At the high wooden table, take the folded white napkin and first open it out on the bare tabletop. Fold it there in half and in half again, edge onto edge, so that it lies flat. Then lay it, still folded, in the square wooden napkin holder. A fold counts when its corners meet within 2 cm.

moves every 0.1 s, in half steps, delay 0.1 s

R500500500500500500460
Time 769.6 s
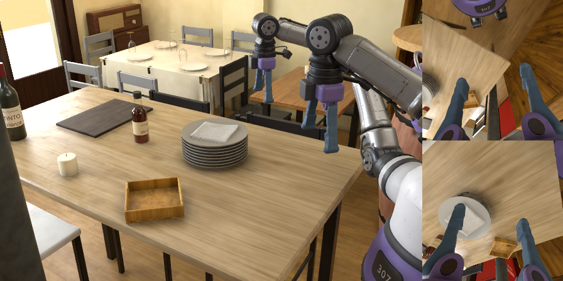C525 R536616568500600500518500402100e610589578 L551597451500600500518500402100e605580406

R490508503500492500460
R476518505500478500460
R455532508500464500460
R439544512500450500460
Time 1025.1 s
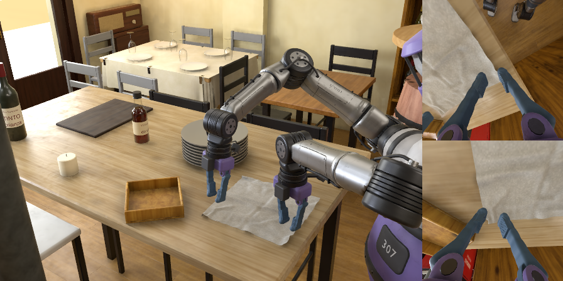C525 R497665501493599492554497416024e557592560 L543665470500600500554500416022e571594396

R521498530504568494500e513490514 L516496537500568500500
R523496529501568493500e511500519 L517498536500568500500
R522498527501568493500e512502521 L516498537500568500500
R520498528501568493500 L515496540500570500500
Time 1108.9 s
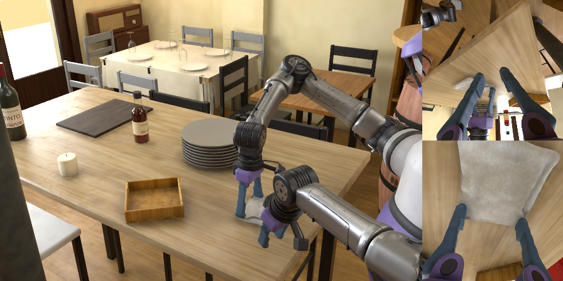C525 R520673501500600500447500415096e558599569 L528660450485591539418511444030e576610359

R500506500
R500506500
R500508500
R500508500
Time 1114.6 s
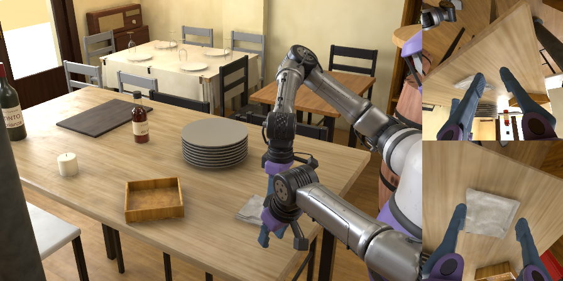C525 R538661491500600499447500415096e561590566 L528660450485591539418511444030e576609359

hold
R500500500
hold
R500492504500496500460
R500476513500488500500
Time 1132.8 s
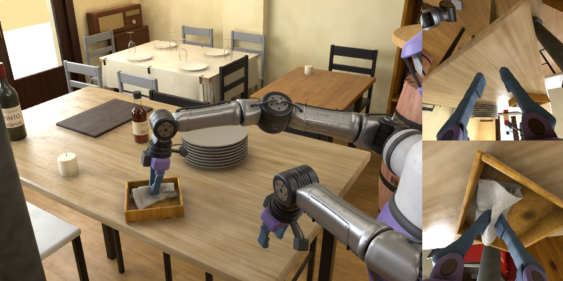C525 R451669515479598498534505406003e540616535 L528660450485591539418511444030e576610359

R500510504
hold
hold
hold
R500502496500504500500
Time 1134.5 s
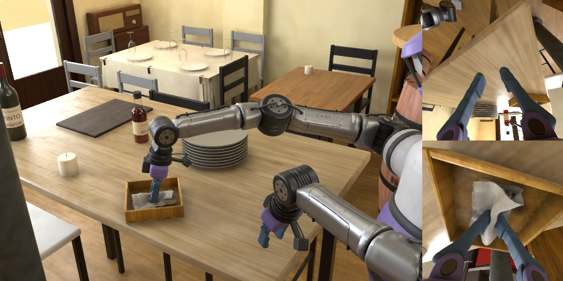C525 R451672509480598498513500401003e540617533 L528660450485591539418511444030e576610359

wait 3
R500504500
R500506500
R498508501
hold
hold
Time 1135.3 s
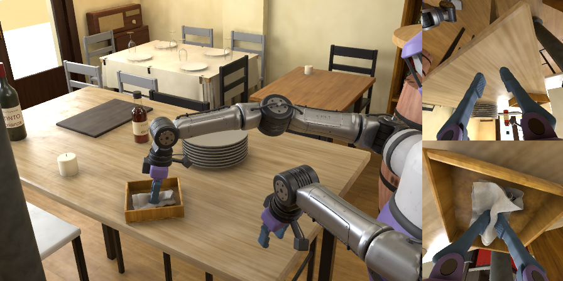C525 R451672509480598498513500401003e540618533 L528660450485591540418511444030e576610359

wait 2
R499508498500500500540
R498508496500500500540
R499506494500500500540
R501508493502500499540
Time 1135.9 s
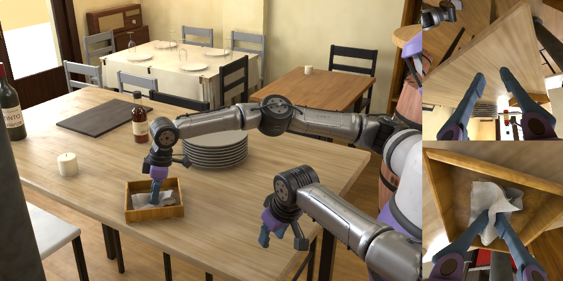C525 R451672509479598497513500401016e540618533 L528660450485591539418511444030e576610359

R499510494
hold
hold
hold
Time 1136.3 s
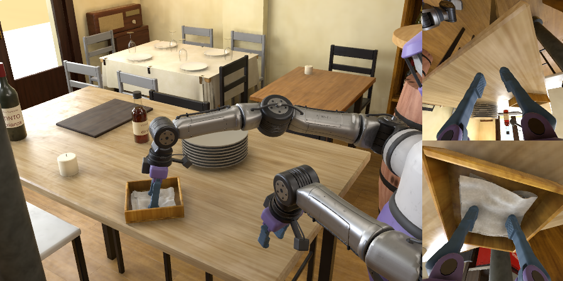C525 R451671508479598497513500401056e539617532 L528660450485591539418511444030e576610359

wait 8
R500498500
R500486500
R498466496500500500500
R497452495
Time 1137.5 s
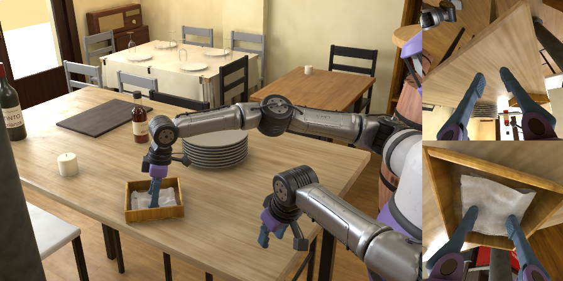C525 R451669508480598498513500401056e540617532 L528661450485591539418511444030e576610359

R497456495
R496472497
R497488499
hold
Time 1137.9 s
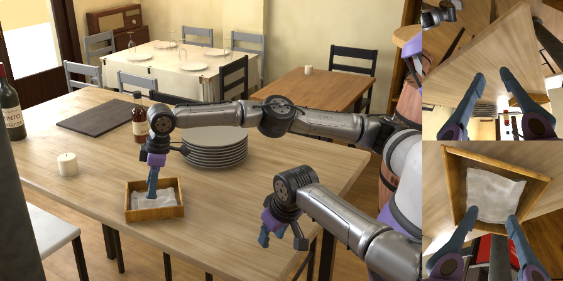C525 R451661507480598497513500401056e540615527 L528660450485591539418511444030e576610359

hold
R513502498502500495480
R527504496503500488500
R542506495503500479500
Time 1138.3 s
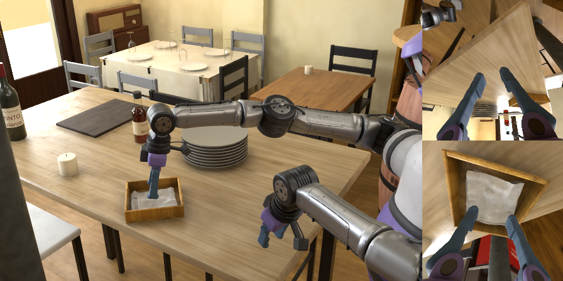C525 R453661507483598498513501401056e540615526 L528660450485591539418511444030e576610359

R553510494503500474500
R545526496503500479500
R529538499502500486500
R515540499e497506512
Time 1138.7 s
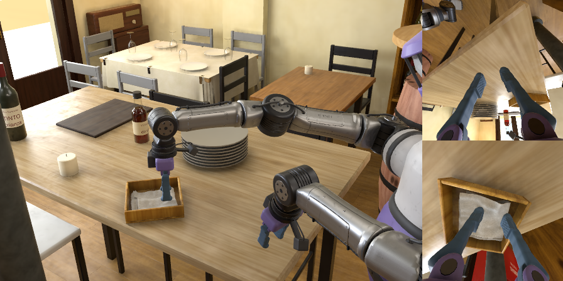C525 R462665506498600500513501401036e540615528 L528660450485591540418511444030e576610359

R504530500e497502508
R501518502
R500514500
R500510500
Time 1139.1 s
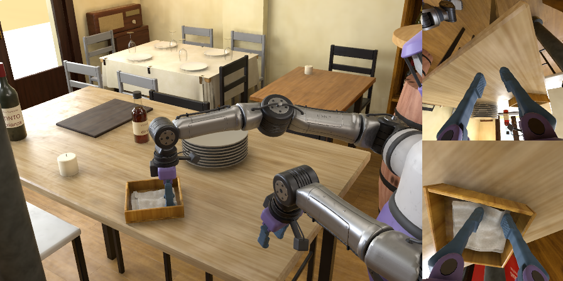C525 R463671506500600500513500401036e540616530 L528660450485591540418511444030e576610359

R499508498
hold
R500508500
hold
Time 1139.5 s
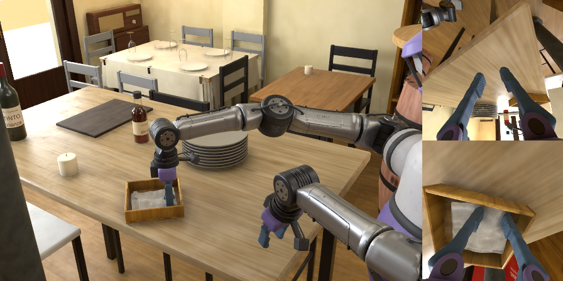C525 R463672505500600500513500401036e539617530 L528660450485591540418511444030e576610359

hold
R499508494500500500516
R500506491
R502506490
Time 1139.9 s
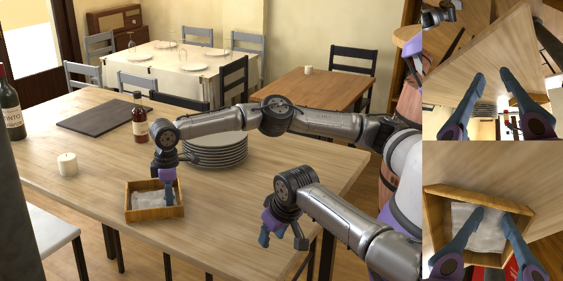C525 R463672505500600500513500401036e539617531 L528660450485591539418511444030e576610359

R500506491
hold
hold
hold
hold
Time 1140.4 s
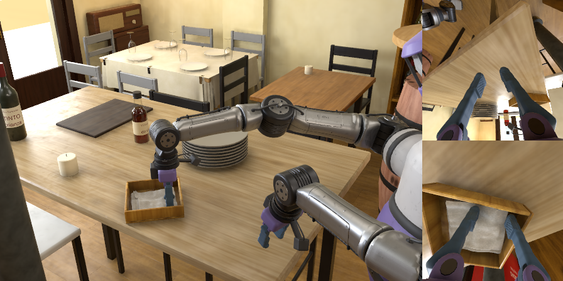C525 R464672504500600501513501401052e539617530 L528660450485591540418511444030e576610359

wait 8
R500496500
R497482499
R484464503498500505500
R470454508499500512500
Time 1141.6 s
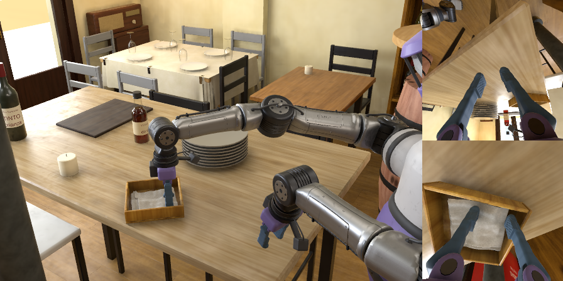C525 R463669504499600500513500401052e539616529 L528660450485591539418511444030e576610359

R459456511498500519500
R451466513496500524500
R458480509497500521500
R469492504499500516500
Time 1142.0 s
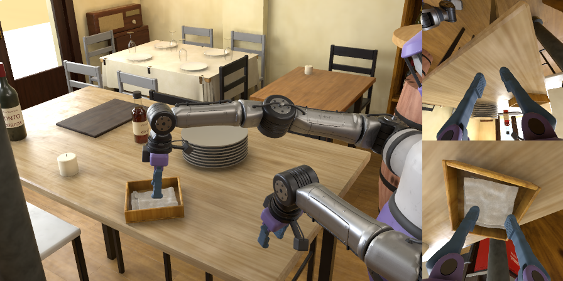C525 R454661506485599498513500401052e540615526 L528660450485591539418511444030e576610359

R482498500
hold
hold
hold
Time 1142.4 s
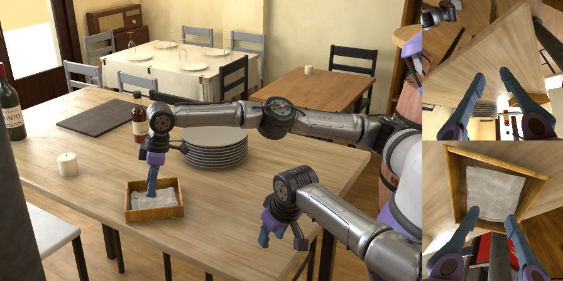C525 R451660507480598498513500401052e540616524 L528660450485591540418511444030e576610359

R512502507500500496514
R527506514500500487500
R539510521503500479500
R547516524505500473500
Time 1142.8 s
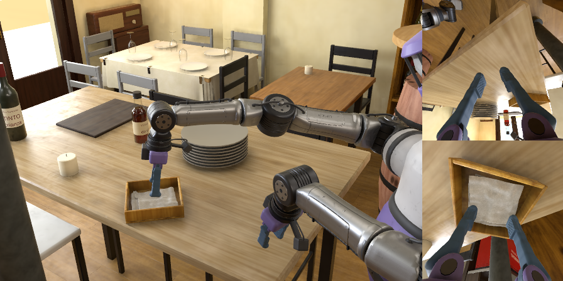C525 R455661509486599498513500401066e540615527 L528660450485591539418511444030e576610359

R540530518503500479500
R528542511500500487500e503500530
R515540508
R506530504501500497500
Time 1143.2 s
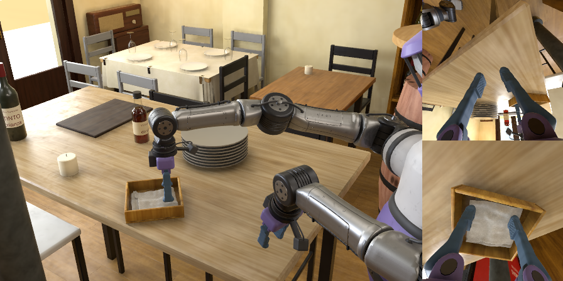C525 R462668512500600500513500401066e540616532 L528660450485591539418511444030e576610359

R500524500
R499516498
R500510500
hold
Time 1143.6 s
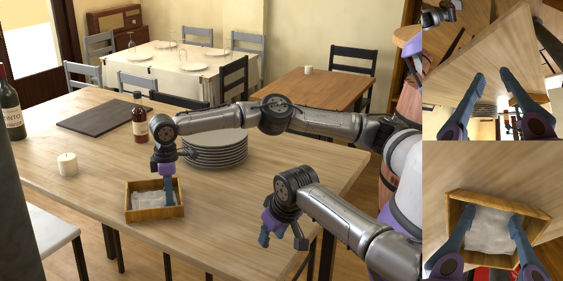C525 R463672512500600500513500401066e540617533 L528660450485591540418511444030e576610359

hold
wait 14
R498508501
R498498501
R497486499503500501500
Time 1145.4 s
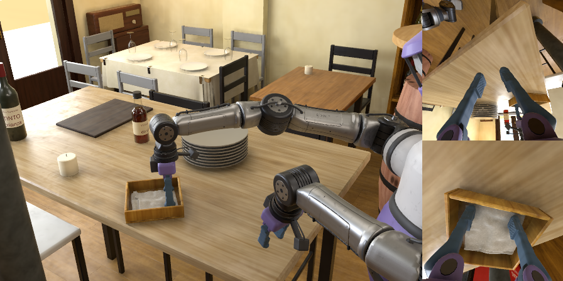C525 R463672512500600499513499401066e540617534 L528660450485591540418511444030e576610359

R494470496501500506500
R490462494499500512500
R492474497
hold
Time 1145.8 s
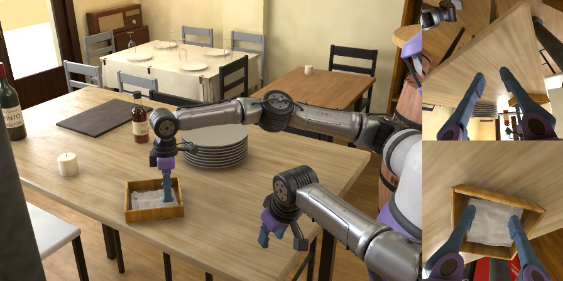C525 R461666512496600500513500401066e540614534 L528660450485591540418511444030e576610359

R497502499
hold
R499498498501500502460
R487498495499500507460
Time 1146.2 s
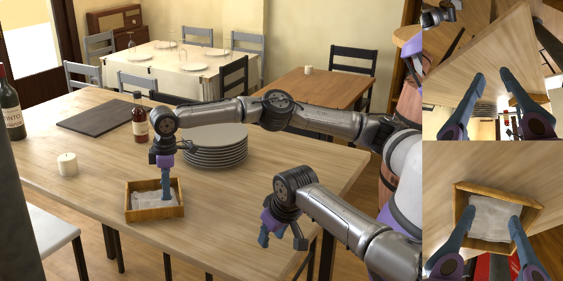C525 R461665512495600500513500401066e540614534 L528660450485591539418511444030e576610359

R471498492498500514460
R455498484497500521500
R442496481496500529473
R437496480496500533500
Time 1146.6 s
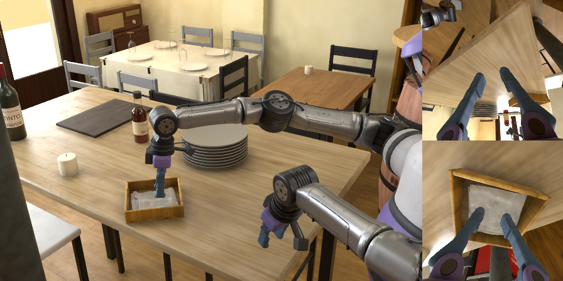C525 R455665510485599498513500401026e540615532 L528660450485591539418511444030e576610359

R439496479496500533500
R447506483496500529500
R456516488497500521500
R473526495497500512500
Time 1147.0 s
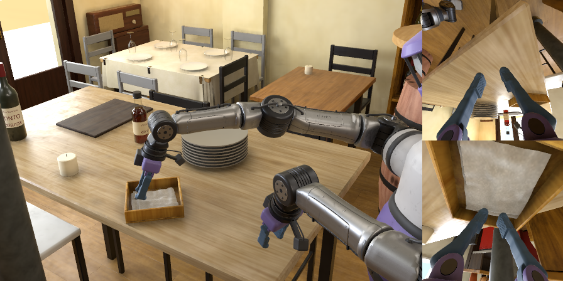C525 R442665505463593496513501401020e539617530 L528660450485591539418511444030e576610359

R490532498
R497526499
R500518500
R500508500e499496498
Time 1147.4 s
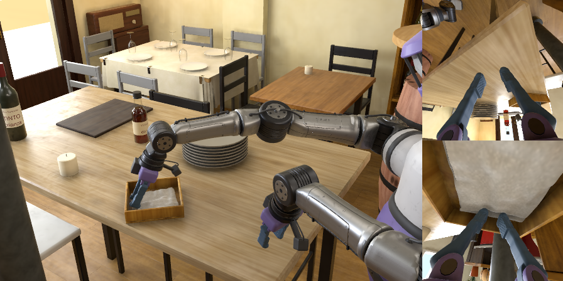C525 R438671505458591495513500401020e539621529 L528660450485591539418511444030e576610359

hold
hold
hold
hold
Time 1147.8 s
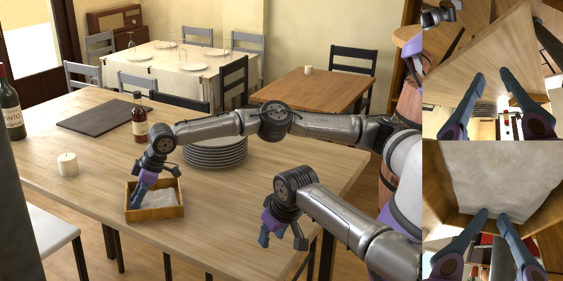C525 R439671505458591495513500401020e539620529 L528660450485591540418511444030e576610359

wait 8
R500500500
R500486500
R504470505501500497500
R514456520502500490500
R525452537502500486500
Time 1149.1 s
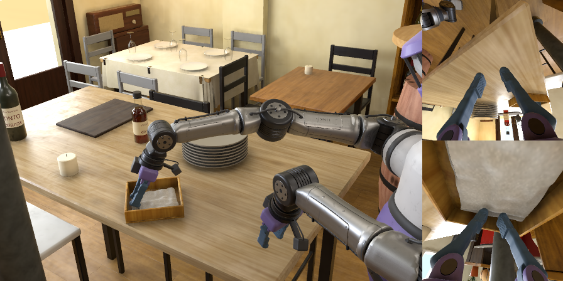C525 R439668505459591495513500401020e539619529 L528660450485591539418511444030e576610359

R531458550502500481500
R532466558502500481500
R527474547501500484500
R521482534503500488500
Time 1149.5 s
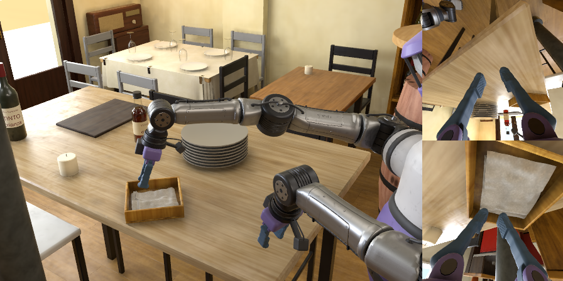C525 R445659515471596496513500401020e540615531 L528660450485591540418511444030e576610359

R511492514
R503498505501500497500
hold
hold
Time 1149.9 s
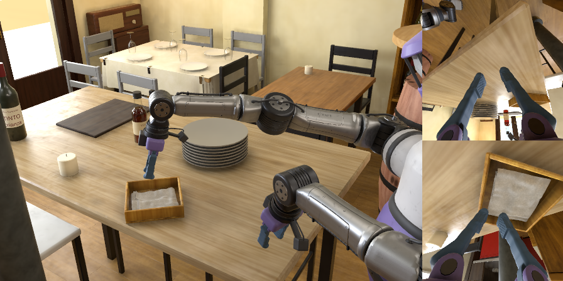C525 R448656520476597497513500401020e540615529 L528660450485591539418511444030e576610359

R518484500501500497540
R538464500501500493540
R561442502502500490540e528436567
R580434499501500488540e538428573
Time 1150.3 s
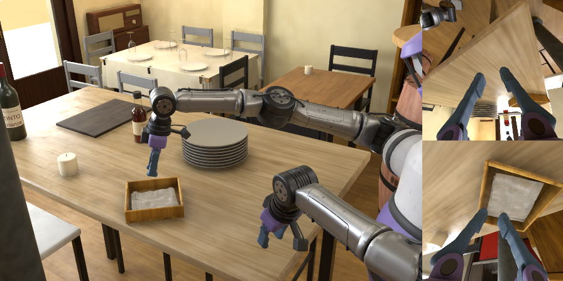C525 R452653520479598498513500401030e542610536 L528660450485591539418511444030e576610359

R594442501500500487500e544438577
R602456504502500486500e546452576
R607470506500500487500e548462577
R609476505499500489500e550470576
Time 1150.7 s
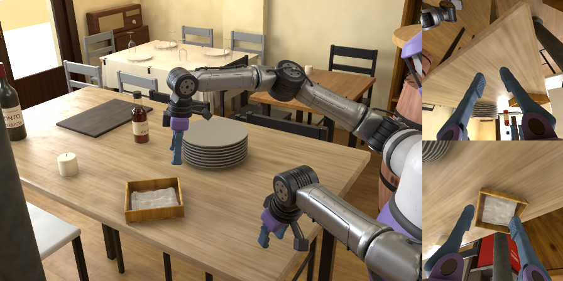C525 R471640520487599499513501401070e551597553 L528660450485591540418511444030e576610359

R611480504501500488500e550478567
R611478504501500488500e549482559
R611480504501500488500e547488555
R606480504499500489500e546492549
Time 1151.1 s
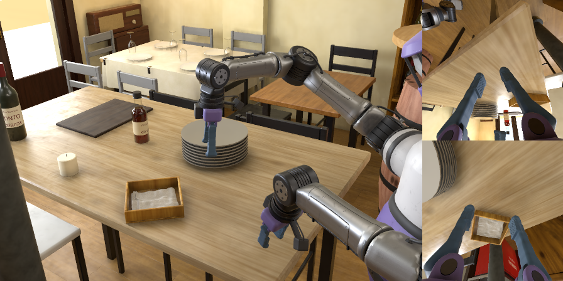C525 R496636521494600500513501401070e563591568 L528660450485591540418511444030e576610359

R586484503500500491500
R561488502501500493500
R531494500
R509498500
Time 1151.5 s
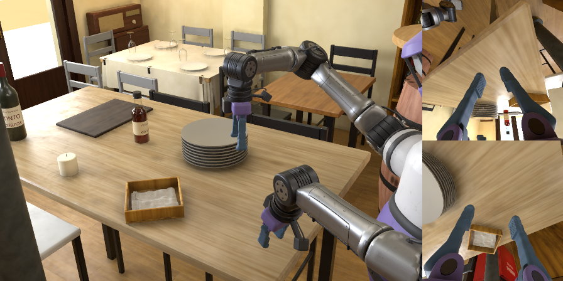C525 R515632521499600501513501401070e571590577 L528660450485591540418511444030e576610359

hold
hold
hold
hold
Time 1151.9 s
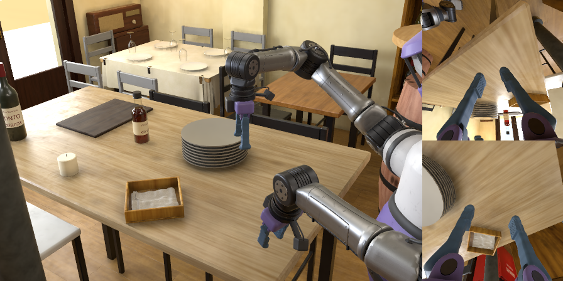C525 R516632521500600500513500401070e572590577 L528660450485591539418511444030e576610359

hold
hold
hold
hold
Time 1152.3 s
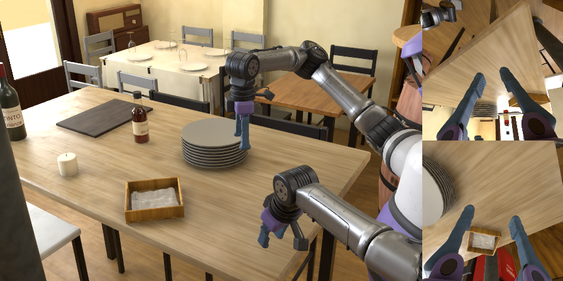C525 R516632521500600500513500401070e571590577 L528660450485591539418511444030e576610359

hold
hold
hold
hold
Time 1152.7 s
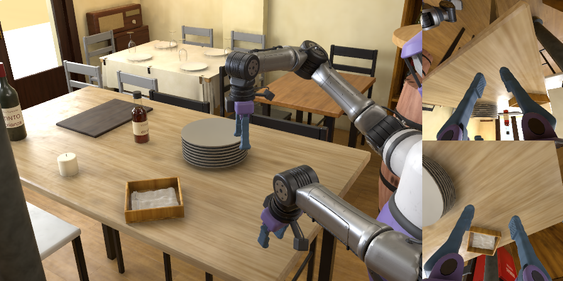C525 R516632521500600500513500401070e571590577 L528660450485591539418511444030e576610359

done
